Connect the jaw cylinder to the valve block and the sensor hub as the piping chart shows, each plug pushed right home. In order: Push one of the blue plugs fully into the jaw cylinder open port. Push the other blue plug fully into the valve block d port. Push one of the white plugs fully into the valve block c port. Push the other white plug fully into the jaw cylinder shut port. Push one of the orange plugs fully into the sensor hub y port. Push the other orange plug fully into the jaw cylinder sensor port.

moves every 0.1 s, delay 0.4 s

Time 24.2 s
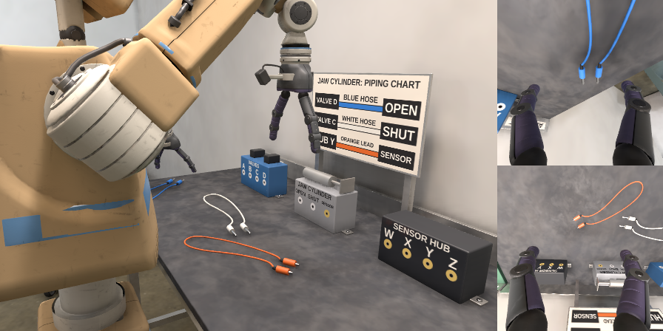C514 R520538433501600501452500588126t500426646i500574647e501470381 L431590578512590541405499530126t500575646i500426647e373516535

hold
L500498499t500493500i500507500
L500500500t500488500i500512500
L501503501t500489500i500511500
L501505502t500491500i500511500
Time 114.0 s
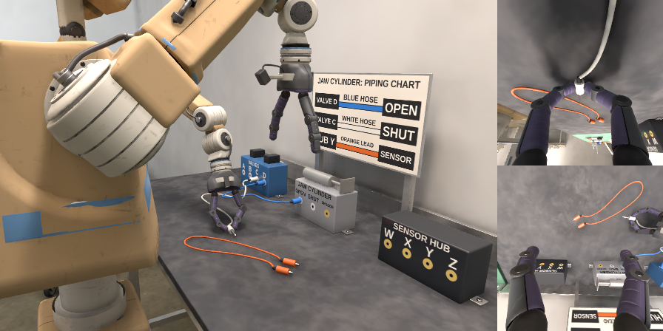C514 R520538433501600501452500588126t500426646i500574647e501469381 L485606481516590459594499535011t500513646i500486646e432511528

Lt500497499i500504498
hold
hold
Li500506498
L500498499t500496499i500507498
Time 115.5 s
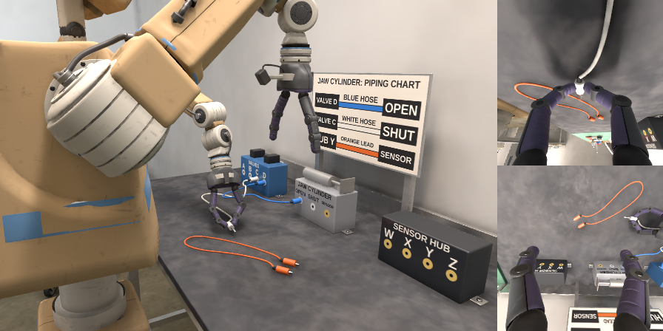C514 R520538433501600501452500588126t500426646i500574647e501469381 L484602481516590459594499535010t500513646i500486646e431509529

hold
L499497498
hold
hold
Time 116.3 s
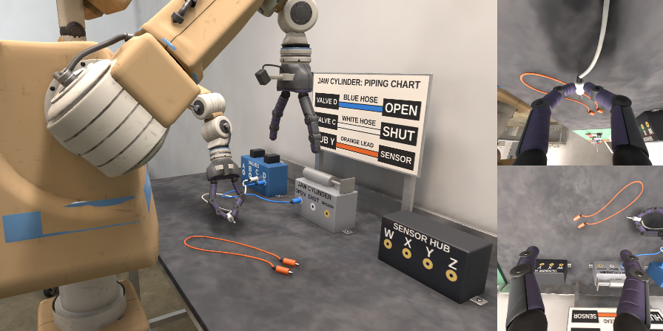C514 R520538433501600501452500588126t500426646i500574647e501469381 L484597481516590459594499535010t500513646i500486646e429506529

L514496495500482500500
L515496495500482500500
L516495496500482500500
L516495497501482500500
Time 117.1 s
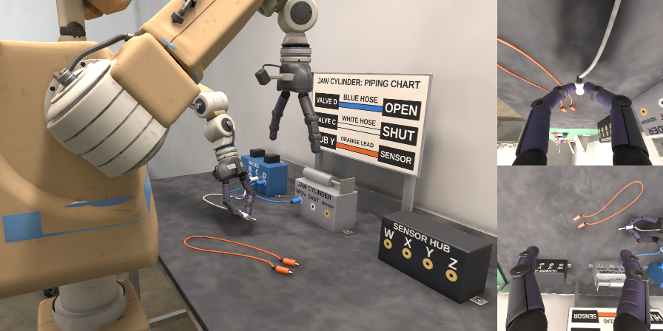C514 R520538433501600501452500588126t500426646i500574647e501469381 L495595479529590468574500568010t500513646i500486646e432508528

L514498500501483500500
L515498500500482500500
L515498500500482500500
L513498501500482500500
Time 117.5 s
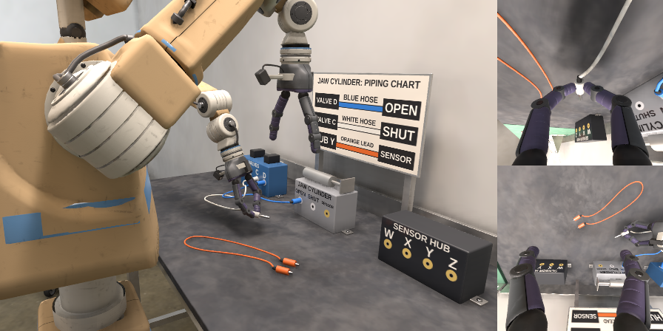C514 R520538433501600501452500588126t500426646i500574647e501469381 L502594478537590477554500584010t500513646i500486646e436507525

L513498501500482500500
L513498501501482500500
L514499501501482501500e517498483
L514499501500482501500
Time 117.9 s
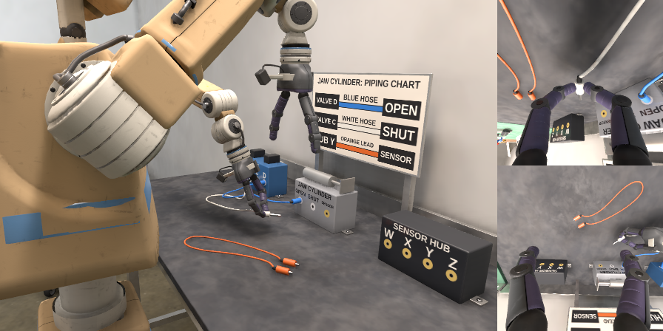C514 R520538433501600501452500588126t500426646i500574647e501469381 L508594479541590487531500595010t500513646i500486646e441508521

L514499501500482500500
L514499502501482500500
L515499503501482500500
L515499504500483501500i500507497
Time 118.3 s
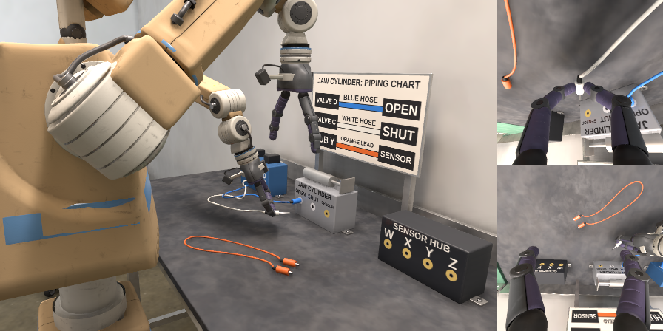C514 R520538433501600501452500588126t500426646i500574647e501469381 L514594480542591497506500600010t500513646i500486646e447508516

L516500505500482501500
L517500506501482500500
L517500507501485500500i500507498
L516499508500489500500
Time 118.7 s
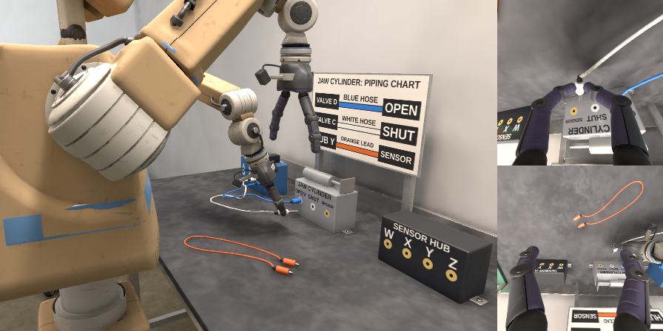C514 R520538433501600501452500588126t500426646i500574647e501469381 L521594481541591508481500598010t500513646i500487646e453508509

L513499507500492499500t500494497i500508497
L510499505501494499500t500495498i500507498
L505499502
hold
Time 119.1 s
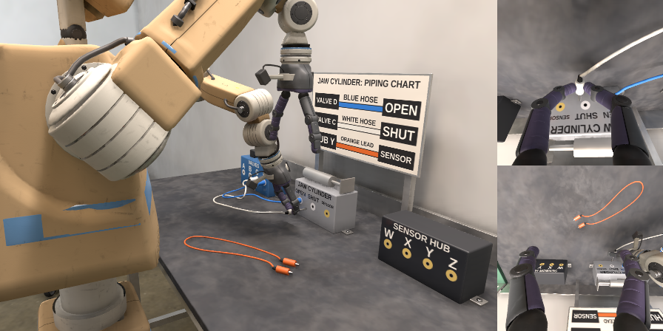C514 R520538433501600501452500588126t500426646i500574647e501469381 L528595485537591517459500591009t500513646i500487646e459510501

hold
hold
hold
hold
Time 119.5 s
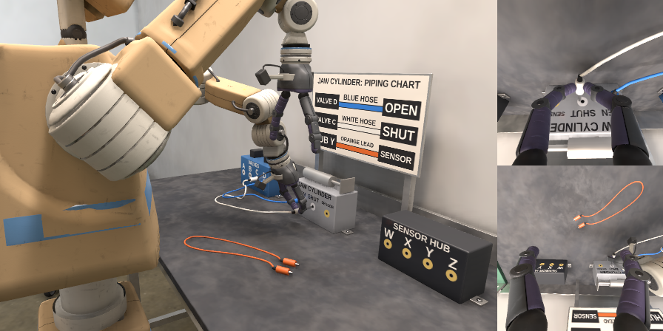C514 R520538433501600501452500588126t500426646i500574647e501469381 L532595487536591520453500588009t500513646i500487646e461512496

hold
hold
hold
hold
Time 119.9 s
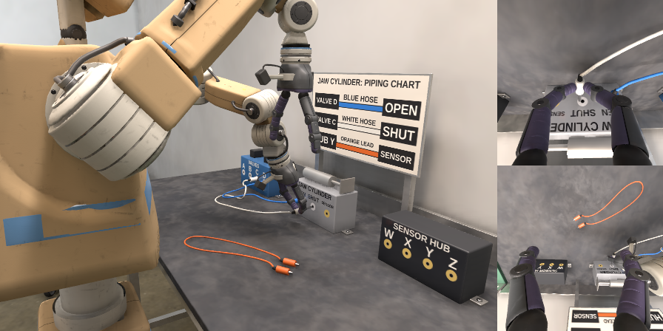C514 R520538433501600501452500588126t500426646i500574647e501469381 L532595487536591520453500588009t500513646i500487646e461512496

hold
hold
hold
hold
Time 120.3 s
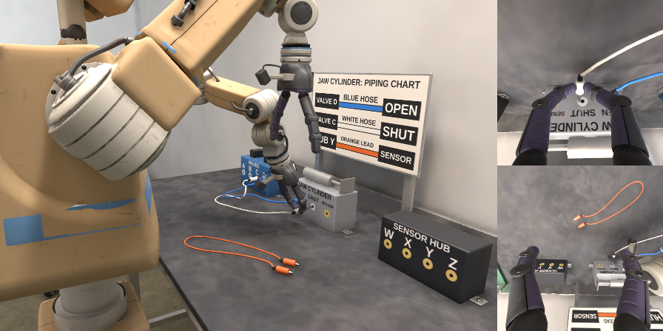C514 R520538433501600501452500588126t500426646i500574647e501469381 L532595487536591520453500588009t500513646i500487646e461512496

hold
hold
hold
hold
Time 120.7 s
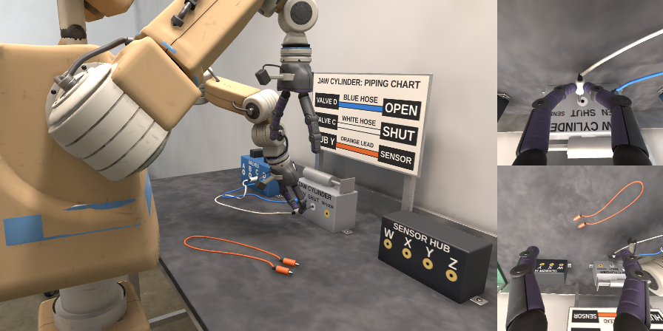C514 R520538433501600501452500588126t500426646i500574647e501469381 L532595487536591520453500588008t500513646i500488646e461512496

Lt500496499i500505498
Lt500497499i500504498
Lt500501502i500499502
Lt500499502i500500502
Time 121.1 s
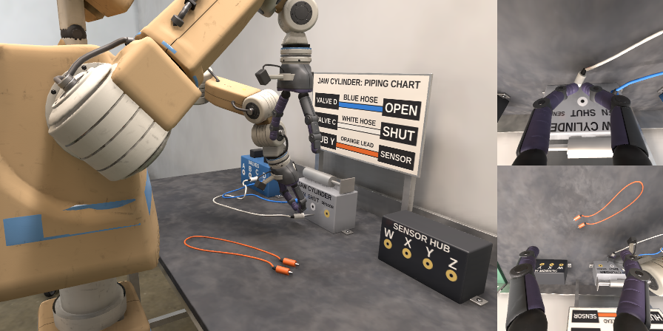C514 R520538433501600501452500588126t500426646i500574647e501469381 L532595487536591520453500588001t500509644i500492645e461512496

hold
Lt500496501i500503501
L498497500499502501500t500497499i500504499
L499498499500500500500t500492496i500512495
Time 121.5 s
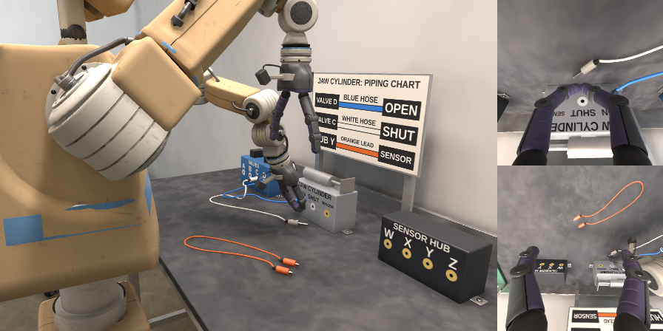C514 R520538433501600501452500588126t500426646i500574647e501469381 L532595487536591520453500588000t500508645i500493645e461512496

Lt500487494i500518491
Lt500488494i500518491
hold
hold
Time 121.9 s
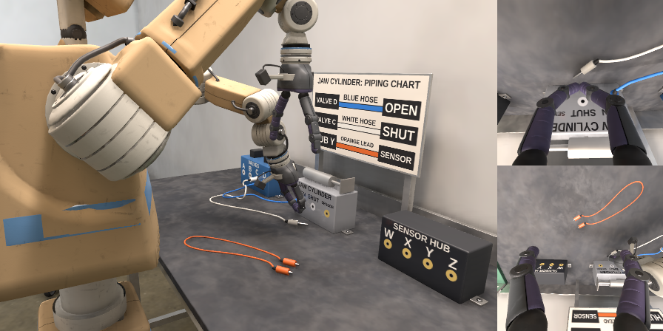C514 R520538433501600501452500588126t500426646i500574647e501469381 L532595487536591519454500589000t500506646i500493647e461512496

Lt500489495i500517492
Lt500500501i500506498
Lt500520506i500480506
Lt500551505i500451505
Lt500558501i500446503
Lt500543496i500452495
Lt500523494i500471493
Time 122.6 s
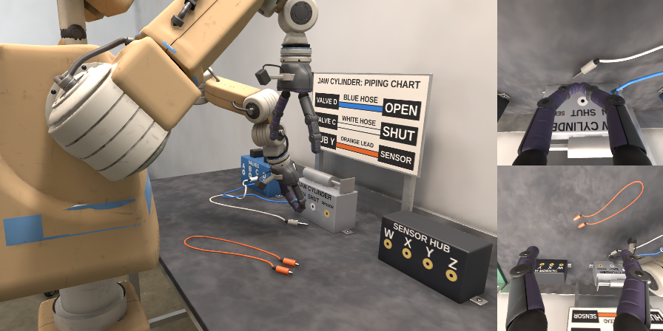C514 R520538433501600501452500588126t500426646i500574647e501469381 L532595487536591520453500588000t500507647i500494647e461512496

Lt500512496
L498499500t500512495
Lt500512495
Lt500512495
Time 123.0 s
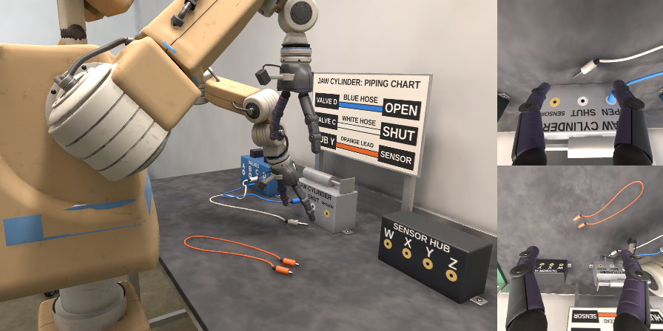C514 R520538433501600501452500588126t500426646i500574647e501469381 L532595487536591520453500588112t500565650i500437650e461512496

Lt500509495
hold
Lt500496499i500505500
Lt500491502
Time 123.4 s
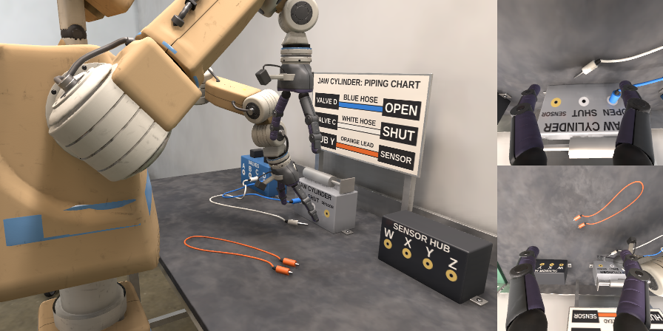C514 R520538433501600501452500588126t500426646i500574647e501469381 L532595486537591519453500589126t500573647i500427647e462512496

L499499500t500490502i500505500
Lt500491502i500504500
hold
Lt500495502i500504501
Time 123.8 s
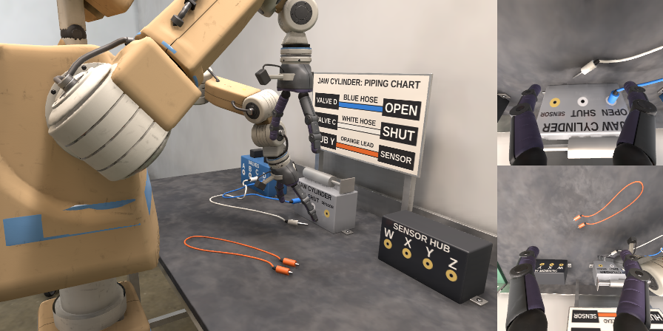C514 R520538433501600501452500588126t500426646i500574647e501469381 L532595487536591520453500588126t500576644i500430647e461512496

Lt500498502i500501500
Lt500494502i500506501
Lt500488503i500513502
Lt500496500i500498499
Lt500497501i500500499
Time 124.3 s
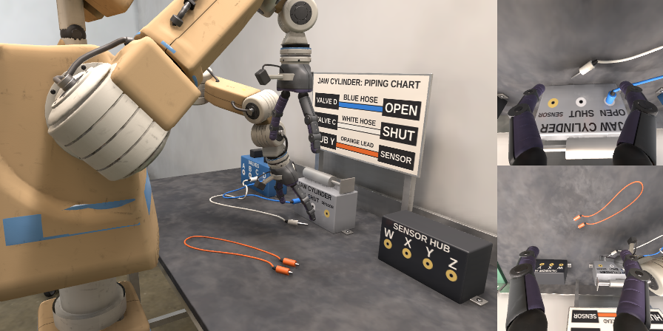C514 R520538433501600501452500588126t500426646i500574647e501469381 L532595487536591520452499588120t500571645i500435647e461512496

L500500499t500501499i500496498
Lt500488500i500509499
L500501500t500487500i500511500
Lt500487500i500512500
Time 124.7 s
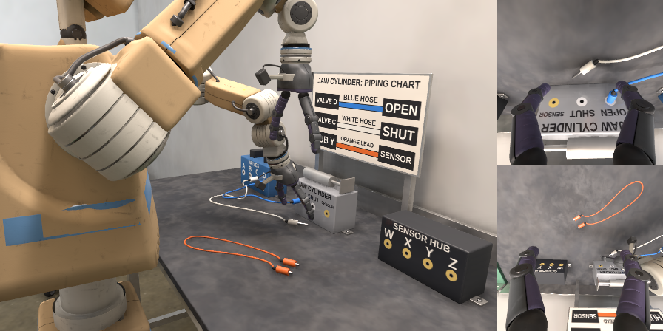C514 R520538433501600501452500588126t500426646i500574647e501469381 L532595487536591520453499588106t500565647i500443648e462512496

L499500500t500493500i500512497
L499500499t500495500i500512493
Lt500495500i500513487
L499499499t500493499i500512487
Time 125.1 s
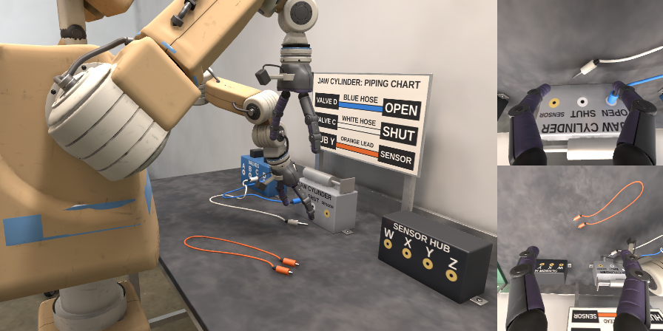C514 R520538433501600501452500588126t500426646i500574647e501469381 L532596487536591520453499588094t500557646i500446647e462512496

Lt500491494i500504493
Lt500491491i500503496
Lt500490488i500502498
Lt500489492i500501499
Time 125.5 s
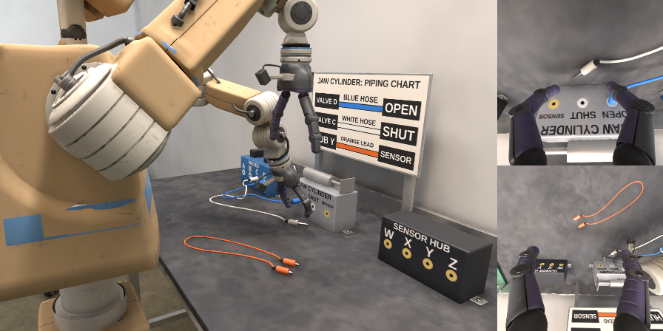C514 R520538433501600501452500588126t500426646i500574647e501469381 L533596487536591520453500588070t500549646i500463640e462513496

Lt500496501i500506498
Lt500503502i500501500
Lt500501496
Lt500498493
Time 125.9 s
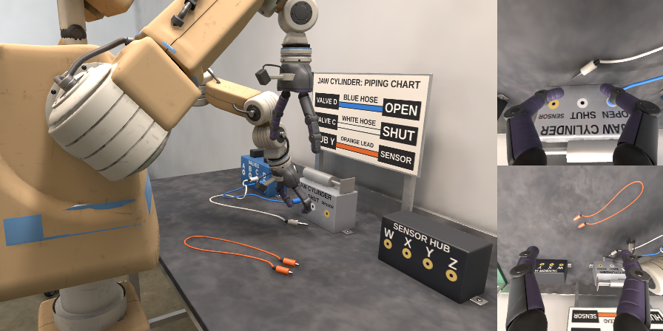C514 R520538433501600501452500588126t500426646i500574647e501469381 L533596487536591520453500588051t500537637i500469631e462513496

Lt500496495
Lt500499501i500505499
Lt500502502i500501500
Lt500497499i500504500
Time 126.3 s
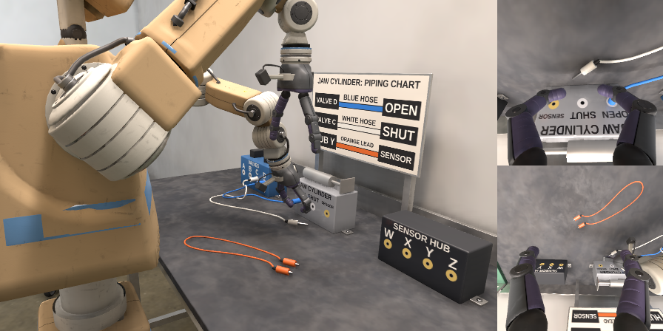C514 R520538433501600501452500588126t500426646i500574647e501469381 L533596487536591520453500588046t500534635i500472631e462513496

hold
hold
Lt500497500
Lt500497499i500504498
Lt500499500i500501500
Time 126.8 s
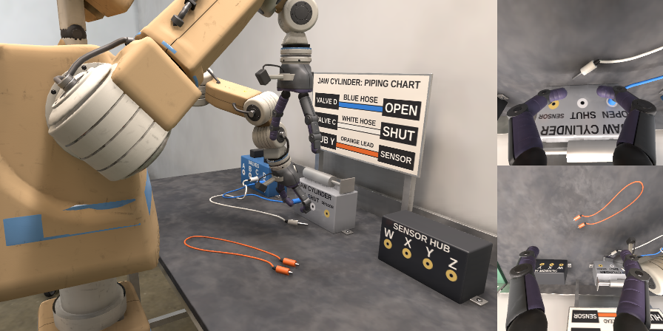C514 R520538433501600501452500588126t500426646i500574647e501469381 L533596487536591520453500588042t500532632i500473631e462513496

Lt500498499i500504499
Lt500500501i500499501
Lt500498501
hold
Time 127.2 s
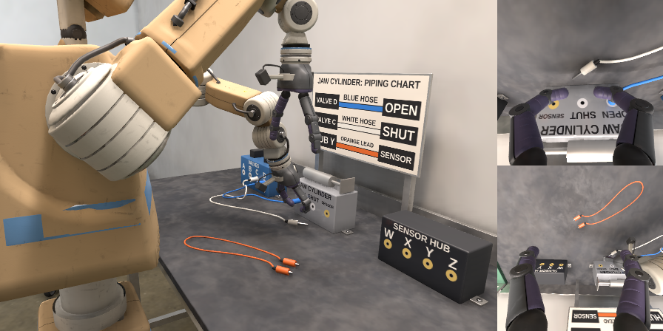C514 R520538433501600501452500588126t500426646i500574647e501469381 L533596487536591520453500588034t500527630i500476630e462513496

Lt500499500
Li500499500
hold
Lt500502500i500497500
L499499500
L499501501
L499503501
L499504501
L500504501
